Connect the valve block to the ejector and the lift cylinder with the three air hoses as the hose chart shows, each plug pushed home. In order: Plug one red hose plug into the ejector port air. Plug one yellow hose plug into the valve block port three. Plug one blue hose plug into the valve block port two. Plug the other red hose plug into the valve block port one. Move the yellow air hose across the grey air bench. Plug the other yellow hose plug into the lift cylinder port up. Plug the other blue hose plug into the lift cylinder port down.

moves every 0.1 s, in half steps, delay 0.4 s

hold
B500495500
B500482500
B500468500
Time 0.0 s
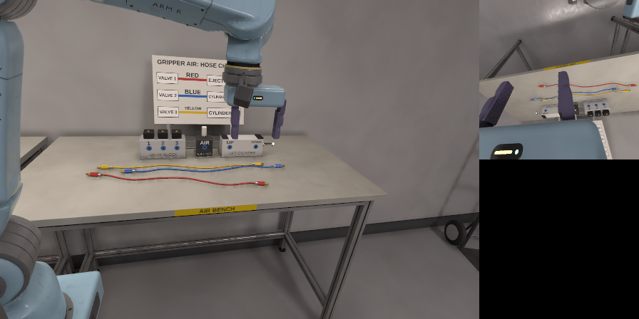C524 R504542366500600499403500477072e428488335

B500458500
B500459500
B500469500
B500485499
hold
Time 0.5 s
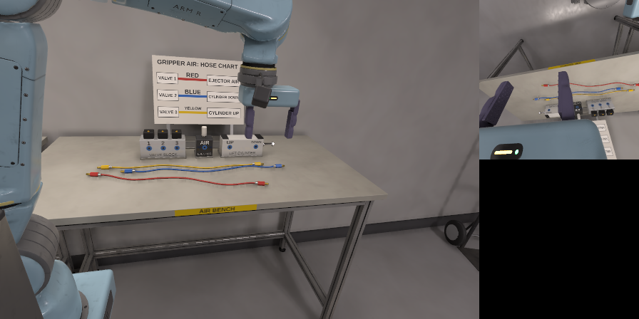C524 R513542368500600499403500477072e435488337

hold
hold
hold
hold
E499501
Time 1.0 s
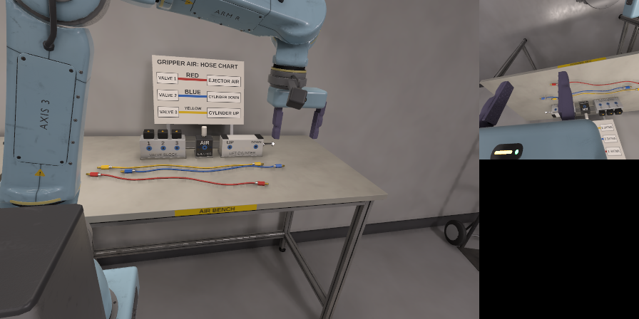C524 R524542370500600499403500477072e449488340

E486513
E463536
E441557
E436562
E452546
hold
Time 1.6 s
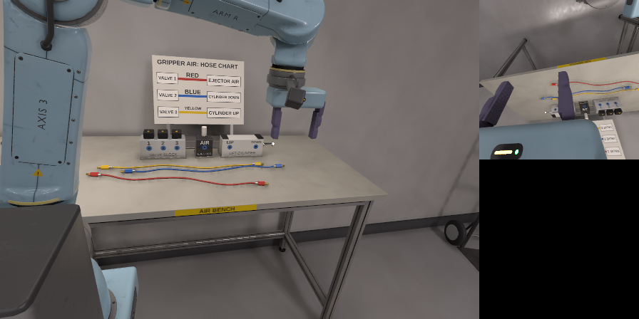C524 R524542370500600499403500477072e448488340

hold
hold
hold
hold
hold
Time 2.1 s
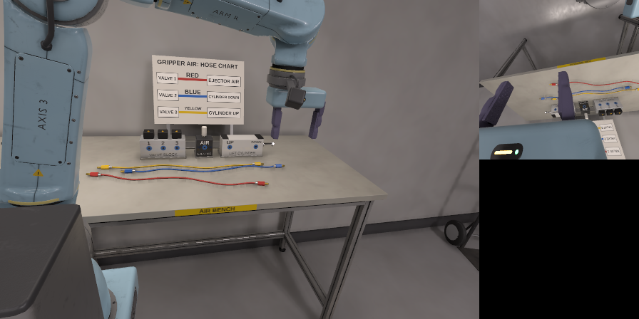C524 R524542370500600499403500477072e448488340

R501518531502518499460
R501538565505536497460
R504554591506548494460
R504558600508554493468
R504562607509558495500
R504562607509558495500
R504562605508558493500
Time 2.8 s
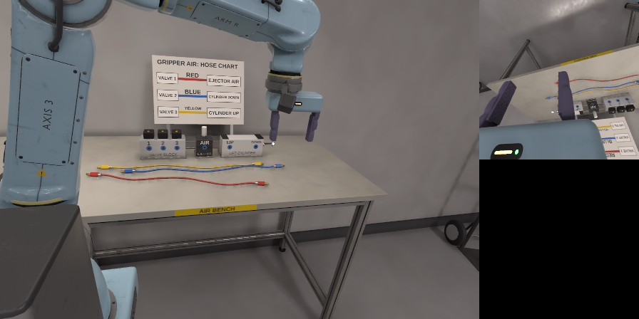C524 R524546377501600501401501490062e450488342

R504560605508560493500
R504562607510560493500
R504564607510560493500
R504564605508560493500
R505566602508558493500
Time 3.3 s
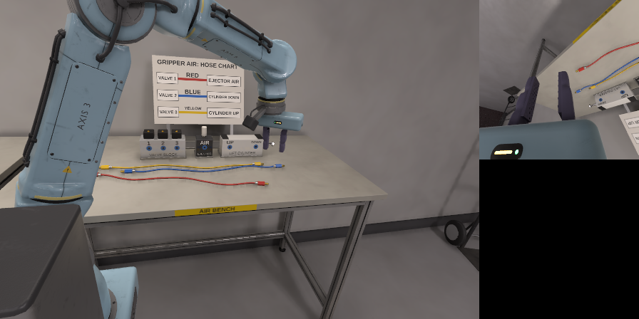C524 R525563405509599505409506542030e457492355

R505574597508558493500
R503580589509558495500
R504586582509558495500
R504584571508554493500
R502574554506540494500e505556559
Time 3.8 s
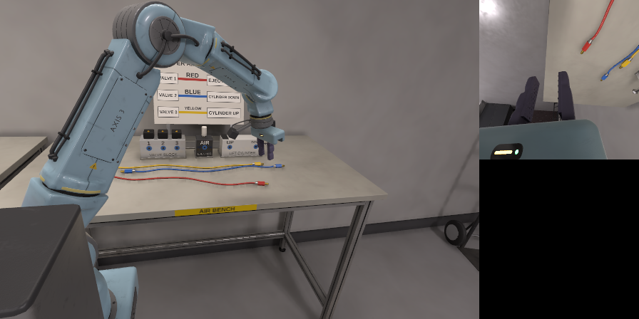C524 R526580434518598505446506584030e463503377

R501556536504522498500e507542537
R504530516502510499500e504524520
hold
hold
hold
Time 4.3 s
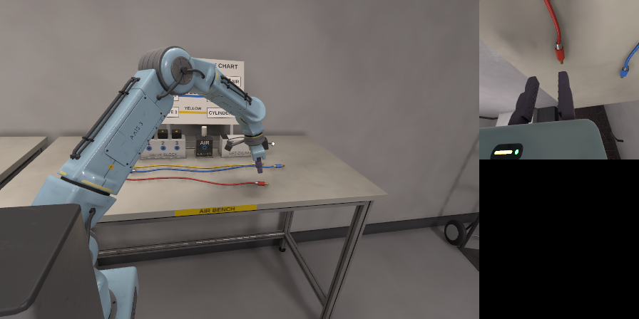C524 R527602455525597501492501600030e464520399

R506520499500500500496
R515540499
R518546499
R513538500
R509530500
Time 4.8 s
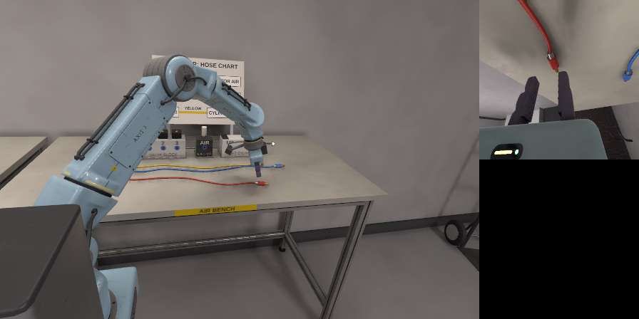C524 R527606457526597501496500600030e464523402

R504522500500502500474
R504512498
R501504497
hold
hold
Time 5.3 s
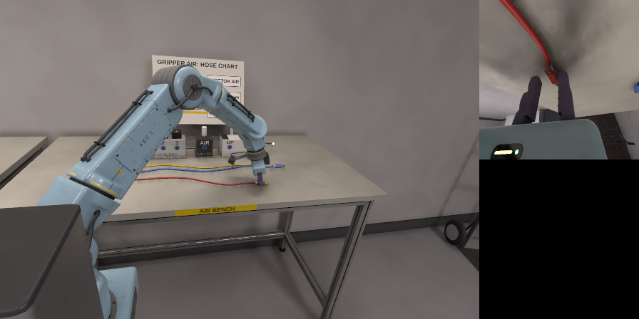C524 R531616457526597500496500600026e468528405

hold
R496478502500490500500
R489454506500476500500
R472442515500460500500
R455448527500448500500
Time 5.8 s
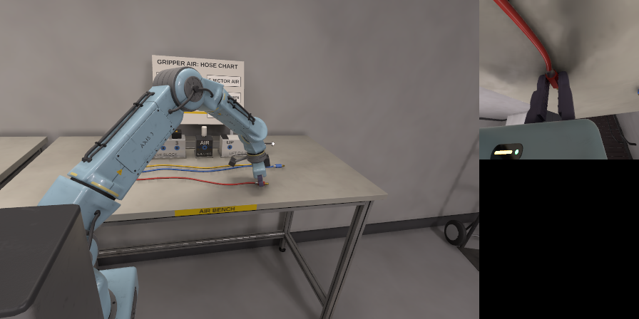C524 R531618457526597500497500600014e468529405

R439464535500442500500
R431480537500440500500
R426492540500440500500
R424496541503440501500
R424500541501440502500
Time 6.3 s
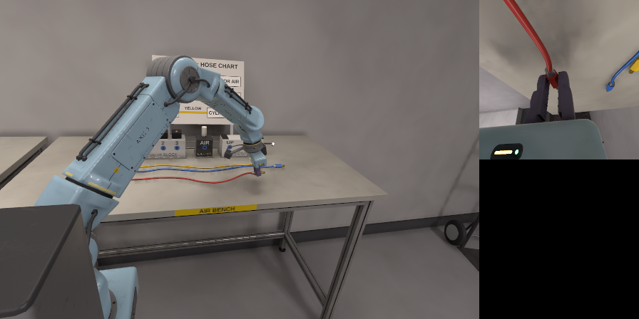C524 R525607460524597507470501595014e466522400

R426500540500440500500
R424502541500440500500
R425502538500440500500
R427502537500440500500
R425502538501440502500
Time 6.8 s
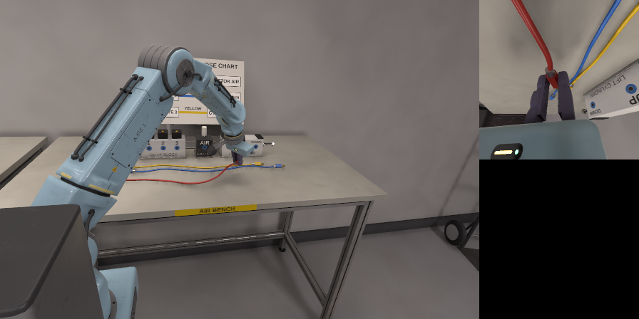C524 R506604471516597519423500563014e464517397

R425504538501442502500
R429506536500444500500
R438504529500458500500
R453506523501474502500
R475502513501488502500
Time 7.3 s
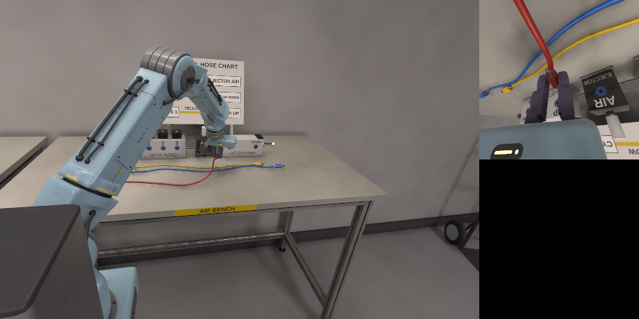C524 R485605482503597525401500510014e464519399

hold
hold
R508502511500500500500
R515502524
R512502530500498500500
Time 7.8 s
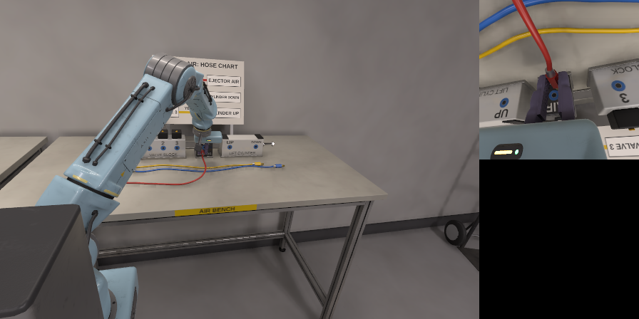C524 R471606489494597524403500477014e464523403

R507500530
R501500527501500497500
R497500520
R494500519
R495500521
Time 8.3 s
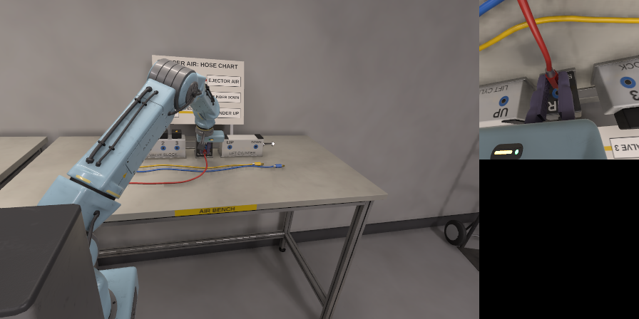C524 R473607493494597524403499476014e464527406

R493500524
R495500523
R495502521503498501500
hold
hold
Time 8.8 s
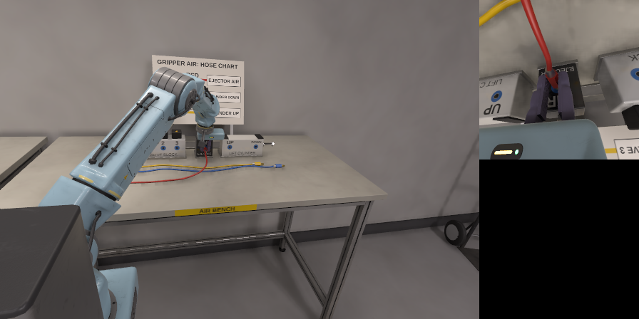C524 R473607499495597524403501476014e463532410

R499500503
R500500496
R499500494
hold
R499500494
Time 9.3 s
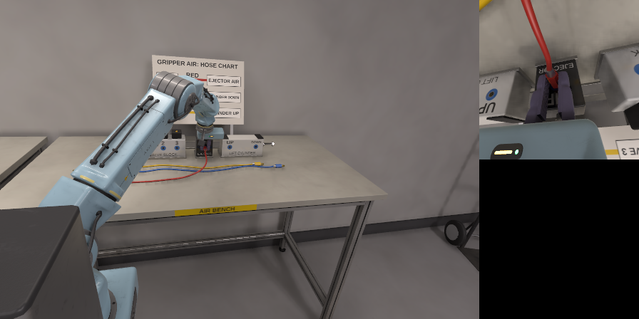C524 R472607501494597523403500476014e462534412

hold
R499500494498500501511
R498500496
R495500498
R496500502
R498500501
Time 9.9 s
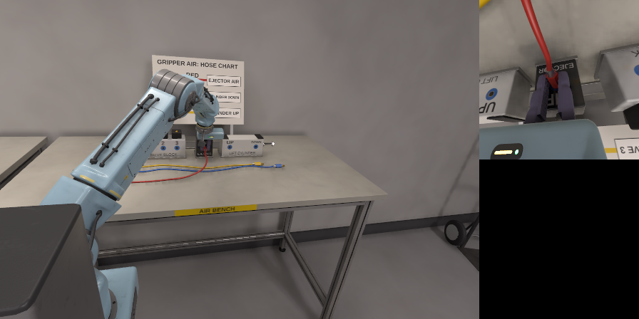C524 R472607501495597525403501476014e463533411

hold
hold
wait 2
R503474485500498500504e508480482
R502448465500494500500
R496436446500480500500
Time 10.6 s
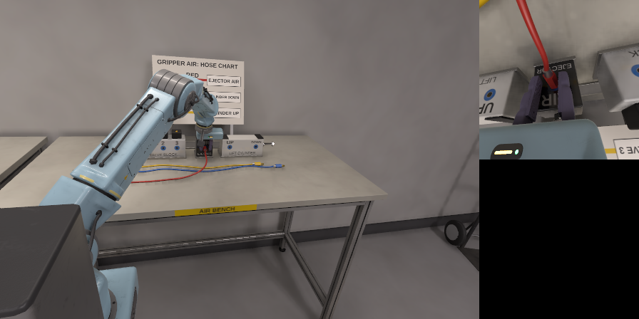C524 R471607500494597524403500476025e462533411

R477446433500462500500
R448468426500452500500
R419488426500446500500
R396504443500444500500
R389510458500444500500
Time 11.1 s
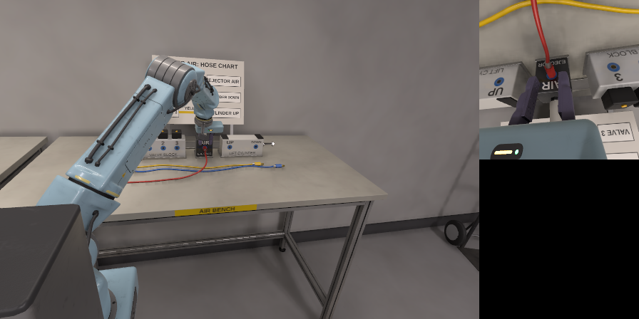C524 R470596492492597524406500465029e464525404

R381514469498444501500
R381514474498446501500
R383514473501446502500
R380514472501444502500e481510519
R383518473500444500500
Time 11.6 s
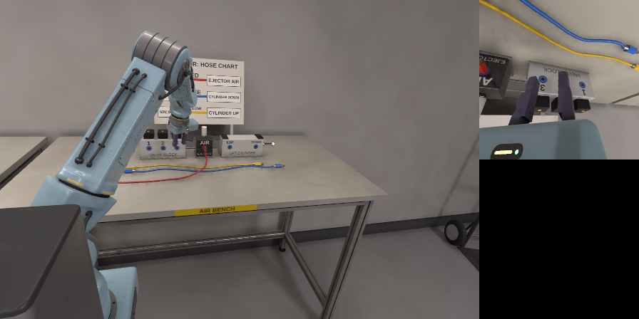C524 R445595476481597517436501423029e462513393

R385522473500446500500
R386524471498446501500
R395528470498450501500
R414528476501460502500
R435522481501470502500
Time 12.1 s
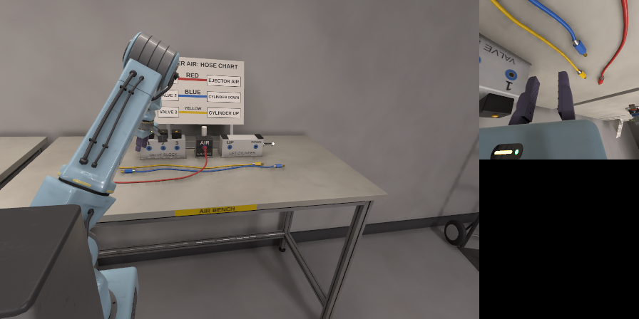C524 R413600468475597505483500401029e455514397

R467512489500484500500
R489504497
hold
hold
R496522502500502500496
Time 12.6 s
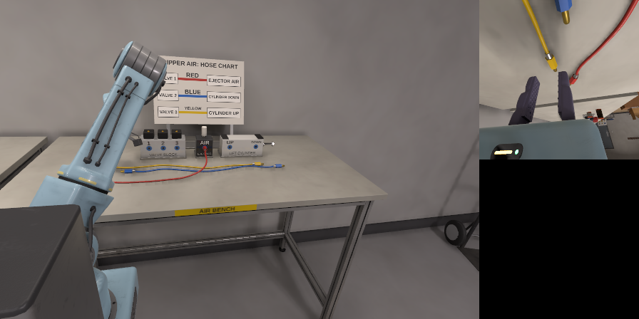C524 R390606462475597494521500402029e446519406

R493542504
R488546504
R489538501
R493530499
R496524500500500500474
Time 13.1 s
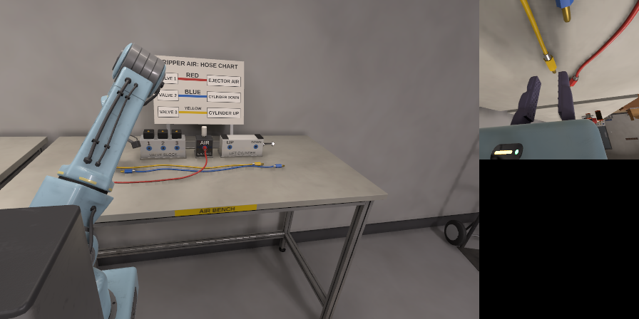C524 R389610462475597494521500402025e445521407

R496512502
hold
hold
R498500501
hold
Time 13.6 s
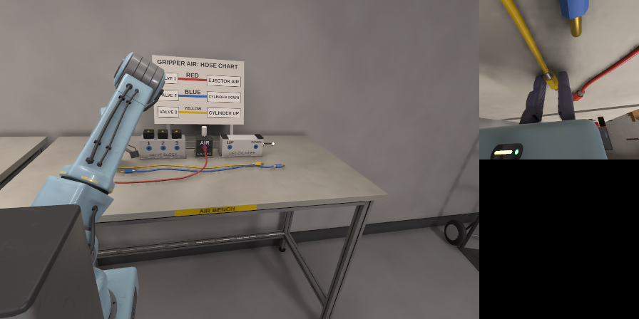C524 R387618462475597494521499402015e443525411

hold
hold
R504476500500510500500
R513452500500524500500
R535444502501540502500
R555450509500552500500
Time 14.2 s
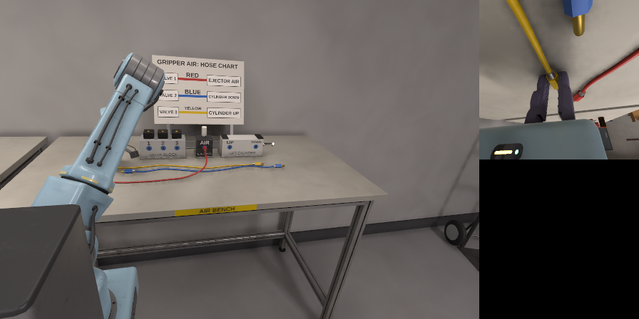C524 R386618462475597494521500402014e443526412

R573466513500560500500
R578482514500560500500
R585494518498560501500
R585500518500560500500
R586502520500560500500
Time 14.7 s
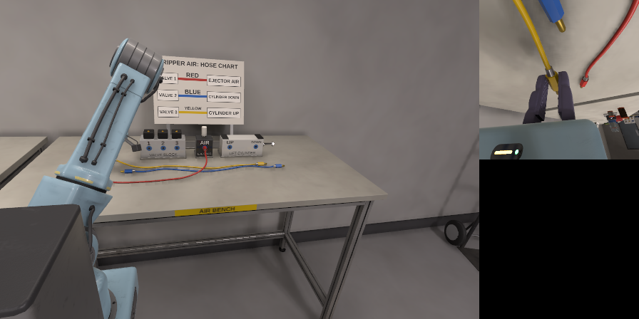C524 R394607463474597502493500400016e445517403

R587500521500560500500
R584502525500560500500
R581504531500560500500
R576506539500560500500e499508512
R570506546500556500500
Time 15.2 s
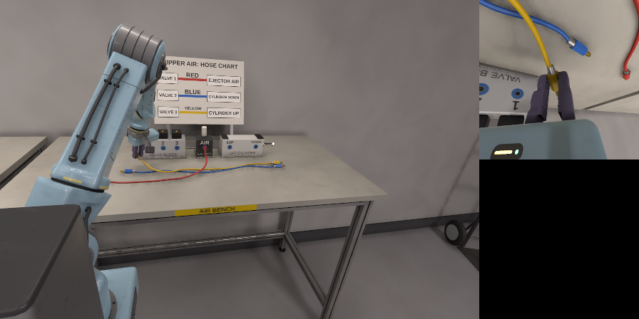C524 R416605468479596516439500421014e449511396

R553506544499542498500
R536506537499526498500
R519502522502512499500
R507500508502504499500
hold
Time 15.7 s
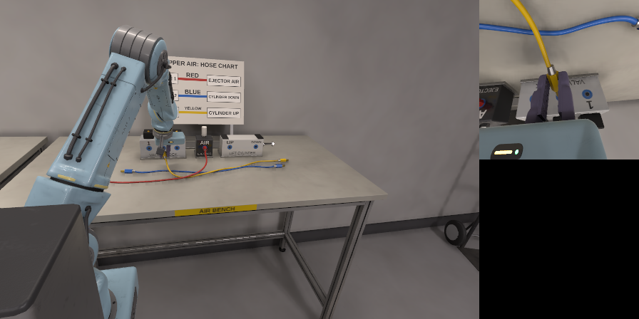C524 R438606477490596525406499466014e449512397

hold
R509500466
R517504431
R520516414
R518534420497500499500
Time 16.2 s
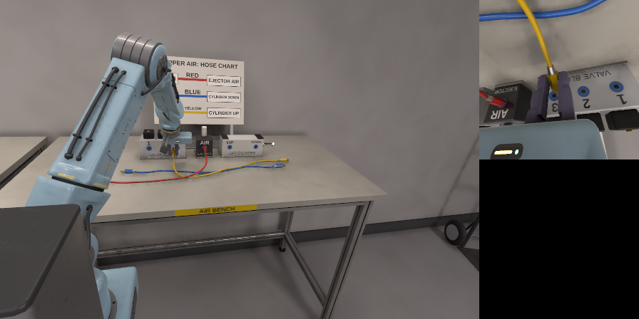C524 R443607482494596526402500478014e448514400

R513542448
R506540478
R502528495498500501500
hold
hold
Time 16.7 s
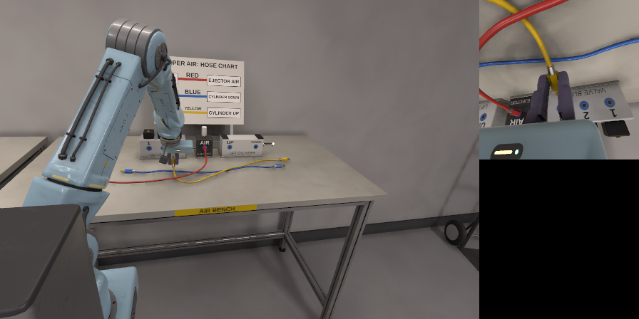C524 R447611466495596526403500478014e451508392

hold
R500502500500500500516
R497498499
R500480496
R504456491
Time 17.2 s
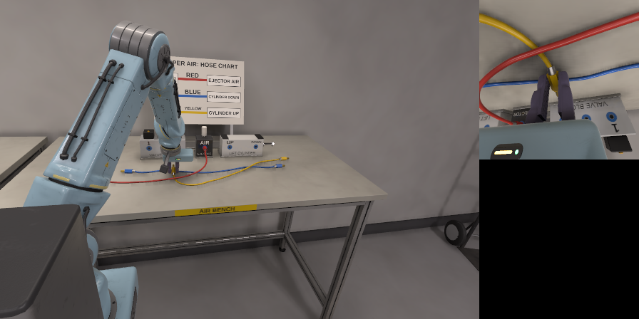C524 R447616463494597525403500478014e452509393

R507450487
R503460489
R500478496
R501492497
hold
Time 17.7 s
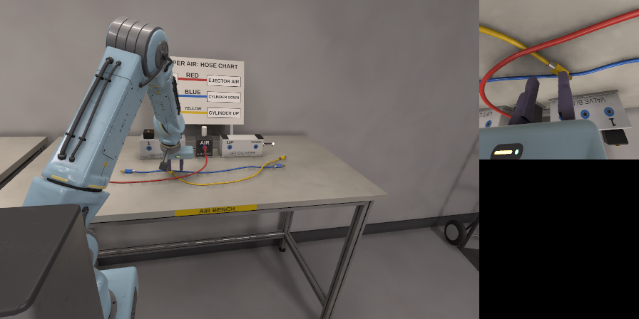C524 R448612462494597525403500478030e451507390

R500500500
R498500501500498500500
R496500497500484500500
R493500492500466500500
R492500489500454500500
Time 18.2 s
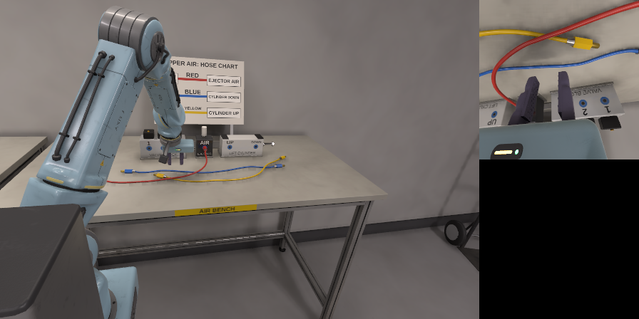C524 R448606460494597525403500478030e451504386

R491500487500448500500
R490500485500444500500
R490502485501444502500
R490502485501446502500
R490500485500446500500
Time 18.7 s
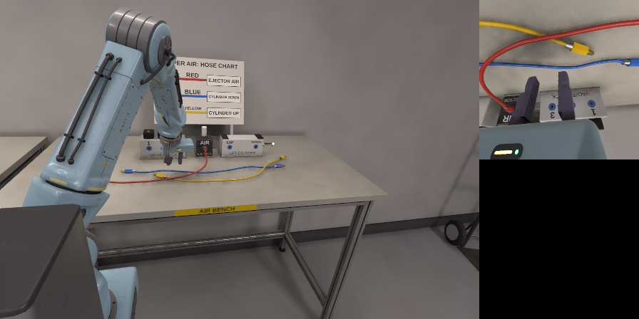C524 R447606459489597523410500457030e455504385

R490500485500444500500
R492502486500446500500
R492502486500454500500
R492500489501464502500
R496500493501480502500e518508499
